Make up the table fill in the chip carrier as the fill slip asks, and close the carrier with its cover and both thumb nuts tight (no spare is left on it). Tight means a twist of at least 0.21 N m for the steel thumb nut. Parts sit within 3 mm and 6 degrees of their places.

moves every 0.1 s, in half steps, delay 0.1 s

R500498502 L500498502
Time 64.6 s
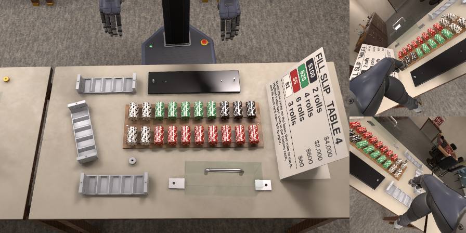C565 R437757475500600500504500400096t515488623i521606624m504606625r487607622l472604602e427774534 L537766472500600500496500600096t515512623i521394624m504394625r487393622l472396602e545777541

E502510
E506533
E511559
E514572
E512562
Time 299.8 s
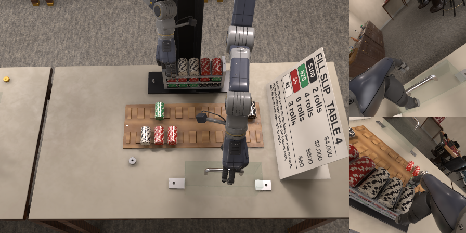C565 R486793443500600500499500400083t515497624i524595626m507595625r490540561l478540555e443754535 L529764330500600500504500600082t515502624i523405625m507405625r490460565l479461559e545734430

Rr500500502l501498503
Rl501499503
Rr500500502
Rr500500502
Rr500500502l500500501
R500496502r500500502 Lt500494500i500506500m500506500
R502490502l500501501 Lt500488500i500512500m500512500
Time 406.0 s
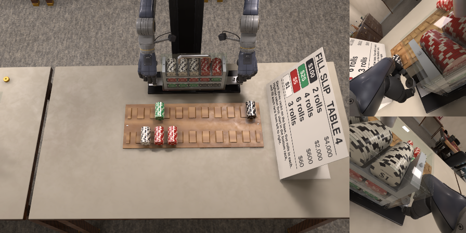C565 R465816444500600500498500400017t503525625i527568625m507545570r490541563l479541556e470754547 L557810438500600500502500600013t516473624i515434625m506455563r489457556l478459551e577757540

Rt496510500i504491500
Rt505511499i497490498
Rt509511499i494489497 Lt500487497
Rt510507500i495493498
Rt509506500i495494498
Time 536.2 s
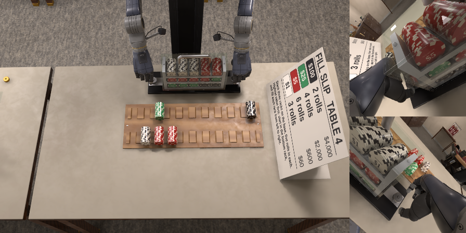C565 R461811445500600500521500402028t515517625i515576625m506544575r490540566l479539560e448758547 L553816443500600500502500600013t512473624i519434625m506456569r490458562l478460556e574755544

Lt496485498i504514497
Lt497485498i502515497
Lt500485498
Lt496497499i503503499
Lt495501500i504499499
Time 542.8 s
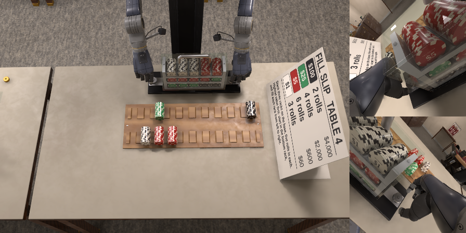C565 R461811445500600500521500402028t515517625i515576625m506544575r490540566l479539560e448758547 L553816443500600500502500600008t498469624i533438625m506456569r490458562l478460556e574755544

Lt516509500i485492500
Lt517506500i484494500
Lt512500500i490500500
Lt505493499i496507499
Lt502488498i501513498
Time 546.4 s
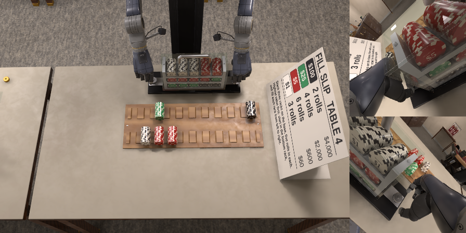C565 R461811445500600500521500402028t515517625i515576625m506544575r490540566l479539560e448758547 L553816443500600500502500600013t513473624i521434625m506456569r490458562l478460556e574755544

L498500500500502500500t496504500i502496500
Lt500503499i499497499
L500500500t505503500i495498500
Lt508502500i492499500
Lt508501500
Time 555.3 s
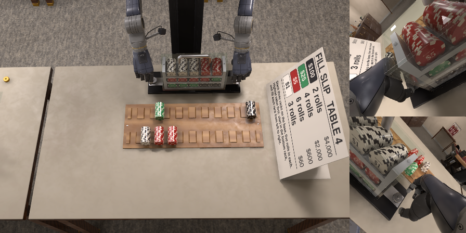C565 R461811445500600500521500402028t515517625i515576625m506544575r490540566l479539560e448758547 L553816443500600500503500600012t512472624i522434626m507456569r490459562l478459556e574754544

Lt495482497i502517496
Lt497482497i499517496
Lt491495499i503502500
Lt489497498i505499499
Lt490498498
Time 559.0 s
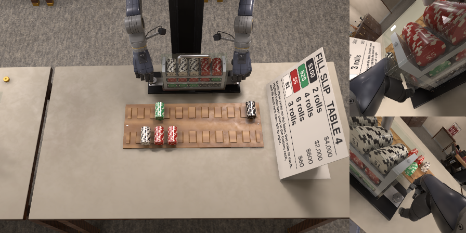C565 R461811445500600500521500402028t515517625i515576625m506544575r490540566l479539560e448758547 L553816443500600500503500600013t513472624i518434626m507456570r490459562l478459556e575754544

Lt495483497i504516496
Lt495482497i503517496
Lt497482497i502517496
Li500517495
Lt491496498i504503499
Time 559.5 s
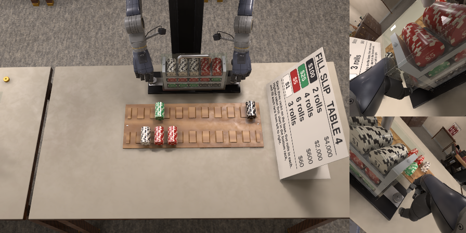C565 R461811445500600500521500402028t515517625i515576625m506544575r490540566l479539560e448758547 L552816443500600500503500600007t507470626i529439626m507456570r490459562l478459556e574754544

Lt490498498i505499499
L504500498t491499499i504498500
Lt500505500i498495500
Lt509508500i490492500
L498498500t517508500i484492500
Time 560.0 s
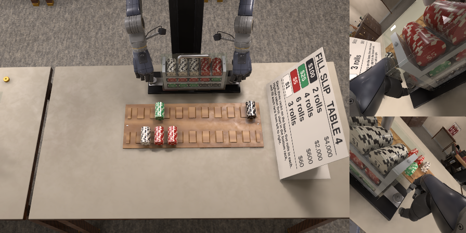C565 R461811445500600500521500402028t515517625i515576625m506544575r490540566l479539560e448758547 L553816443500600500503500600011t501472624i529434626m507456570r490459562l478459556e575754544

Lt516506499i485494500
Lt510499499i491502500
Lt504491498i497510498
Lt501485497i501516497
Lt498486497i502515497
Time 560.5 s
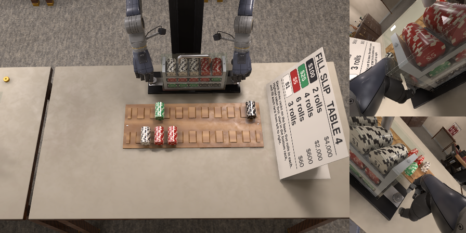C565 R461811445500600500521500402028t515517625i515576625m506544575r490540566l479539560e448758547 L553816443500600500503500600013t516473623i515433625m507456570r490459562l478459556e575754544

Li503514497
Lt497487497i504514496
Lt497486497i505514496
Lt495485497i505515496
Lt495483497i505515496
Lt495482497i504516496
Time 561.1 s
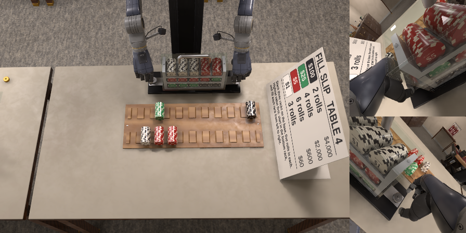C565 R461811445500600500521500402028t515517625i515576625m506544575r490540566l479539560e448758547 L553815443500600500503500600011t511472624i522435626m507456570r490459562l478459556e575754544

Lt496482497i502516496
Lt497482497i500517496
Lt491495499i503502500
Lt489497498i504498500
Lt489499498i505495500
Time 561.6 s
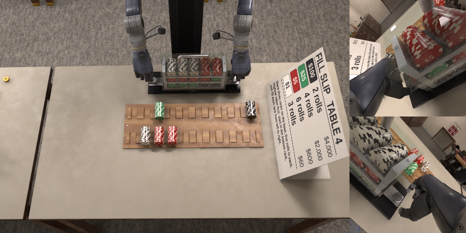C565 R461811445500600500521500402028t515517625i515576625m506544575r490540566l479539560e448758547 L552815443500600500503500600005t501469625i530441625m507456570r490459562l478459556e574754544

Lt497502499i501494500
Lt506507500i494492500
Lt515509500i487491500
Lt518508500i484493500
Lt513502500i488499500
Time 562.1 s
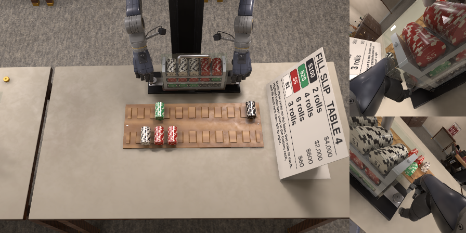C565 R461811445500600500521500402028t515517625i515576625m506544575r490540566l479539560e448758547 L553816443500600500503500600018t510476624i521430625m507456570r490459562l478459556e575754544

Lt507494499i495507499
Lt502486498i500514498
Lt501485497i502515497
Lt497486497i502514497
Li503514497
Lt496486496
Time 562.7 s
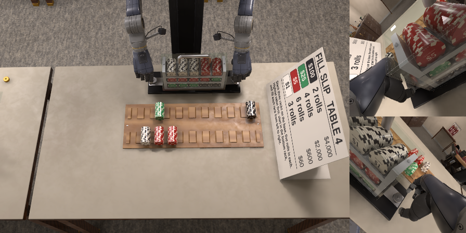C565 R461811445500600500521500402028t515517625i515576625m506544575r490540566l479539560e448758547 L553816443500600500503500600013t515473624i515433626m507456570r490459562l478459556e575754544

Lt496486497i504515496
Lt496485497i505515496
Lt496484497i505515496
Lt496483497i504516496
hold
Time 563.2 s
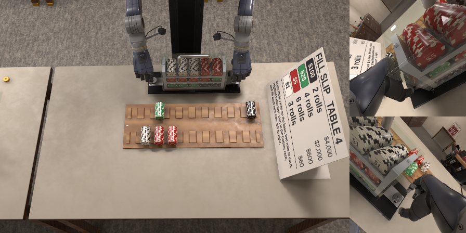C565 R461811445500600500521500402028t515517625i515576625m506544575r490540566l479539560e448758547 L553815443500600500503500600011t510471625i524435626m507456570r490459562l478459556e575754544

Li500516495
Lt492498499i503501499
Lt491501499i505497500
Lt493502499i503495500
Lt501504499i497494500
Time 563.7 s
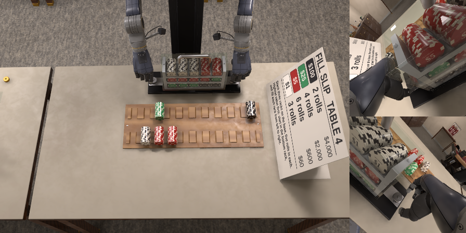C565 R461811445500600500521500402028t515517625i515576625m506544575r490540566l479539560e448758547 L553816443500600500503500600010t501471624i530435626m507456570r490459562l478459556e575755544

Lt509506500i490494500
Lt514505500i486495500
Lt513502500i489498500
Lt508496499i494504499
Lt503489498i499512498
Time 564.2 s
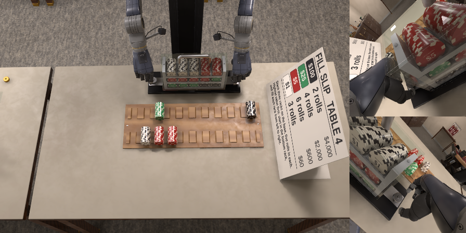C565 R461811445500600500521500402028t515517625i515576625m506544575r490540566l479539560e448758547 L553816443500600500503500600018t516476624i515430625m507456570r490459562l478459556e575754544

Lt501485497i501516497
Lt497486497i502514497
Li502514497
Li503514497
Lt498487497
Lt498487497i504514496
Lt497486497
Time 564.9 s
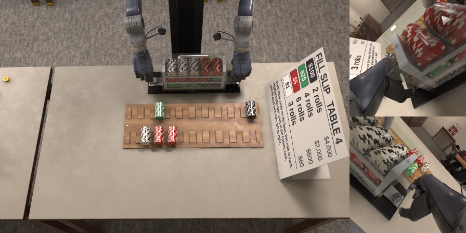C565 R461811445500600500521500402028t515517625i515576625m506544575r490540566l479539560e448758547 L553816443500600500503500600013t514473624i516434626m507456570r490459562l478459556e575754544

Li503514496
Li503514496
Lt497486497
Lt496500500i502500500
Lt496503500i502497500
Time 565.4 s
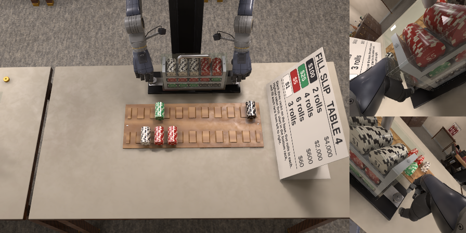C565 R461811445500600500521500402028t515517625i515576625m506544575r490540566l479539560e448758547 L553815443500600500503500600012t511472624i521434626m507456570r490459562l478459556e575755544

Lt497504500i502496500
Lt500504500i500497500
Lt504503500i496497500
Lt507502500i493498500
Lt507501500i493499500
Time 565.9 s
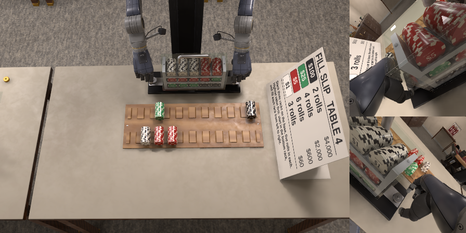C565 R461811445500600500521500402028t515517625i515576625m506544575r490540566l479539560e448758547 L553816443500600500503500600019t512477624i519429626m507456570r490459562l478459556e575754544

Lt504497499i496503499
Lt502491498i499510498
Lt501485497i502515497
Lt498486497i503515497
Li502514497
hold
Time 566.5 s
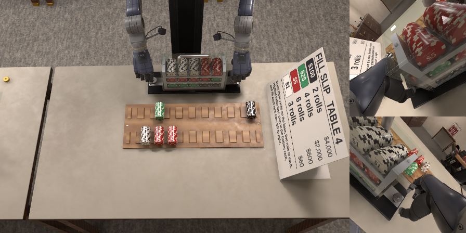C565 R461811445500600500521500402028t515517625i515576625m506544575r490540566l479539560e448758547 L553816443500600500503500600013t515473624i515434626m507456570r490459562l478459556e575754544

Lt498487497
Li503514497
Lt498487497i503514496
hold
Lt498487497i503514496
hold
Lt499500500i502500500
Lt498502500i501498500
Lt498505500i501496500
Lt499504500i500497500
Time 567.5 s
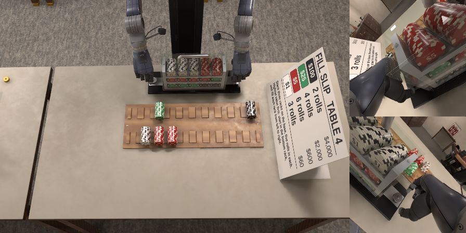C565 R461811445500600500521500402028t515517625i515576625m506544575r490540566l479539560e448758547 L553816443500600500503500600016t512475624i518431626m507456570r490459562l478459556e575755544

Lt501503500i498497500
Lt503501500i496499500
Lt504500500
Lt504498500i498502500
Lt502493499i500507499
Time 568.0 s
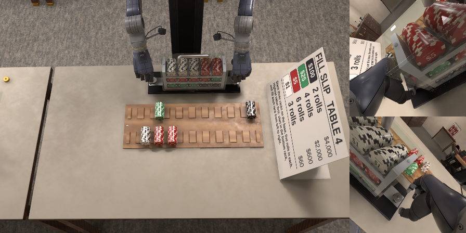C565 R461811445500600500521500402028t515517625i515576625m506544575r490540566l479539560e448758547 L553816443500600500503500600020t516477624i515429626m507456570r490459562l478459556e575754544

Lt501487498i501513498
Lt500484497i502515497
Lt497487497i502514497
Lt497487497
hold
hold
Li503514496
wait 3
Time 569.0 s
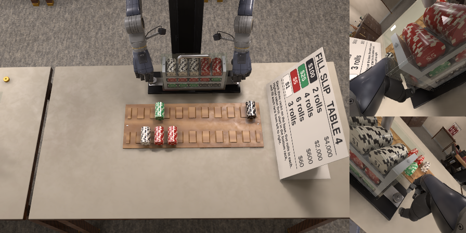C565 R461811445500600500521500402028t515517625i515576625m506544575r490540566l479539560e448758547 L553816443500600500503500600014t515473624i516433626m507456570r490459562l478459556e575755544

Lt498487496
Lt501489497i501511497
Lt500497499i501503499
Lt500504500i501496500
Lt499504500
Li500497500
Lt500502500
hold
Lt500499500
Lt501500500m500500502r500500501
Li499500500m499500505r500501503l500500502
hold
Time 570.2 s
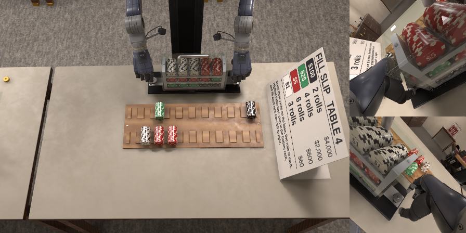C565 R461811445500600500521500402028t515517625i515576625m506544575r490540566l479539560e448758547 L553816443500600500503500600019t515477624i516429626m507456571r490459563l478459556e575754544

L500500500500498500500t500503501i499498500r500501503l500501503
L500500500500492500500l501502503
L498502500500486500500t500502500
L498502500500482500500
L500502500500478500500
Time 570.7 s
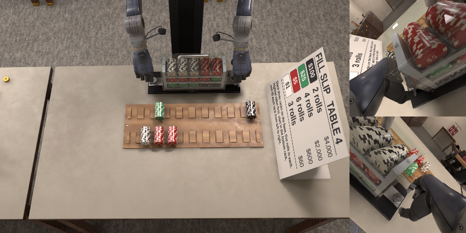C565 R461811445500600500521500402028t515517625i515576625m506544575r490540566l479539560e448758547 L553816443500600500495500600023t515480624i515427626m506456575r490460566l479461560e569755545

L500502500500476500500
L498502500500478500500
L498502500500484500500
L500502500500490500500
hold
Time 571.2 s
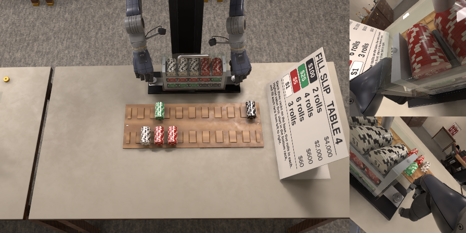C565 R461811445500600500521500402028t515517625i515576625m506544575r490540566l479539560e448758547 L552817443500600500477500597023t515480624i515427626m506456575r490460566l479461560e560756545

hold
Lt500499500i500503499
Lt500495500i500506499
Li500506500
Lt500496500
Lt500497500i500504500
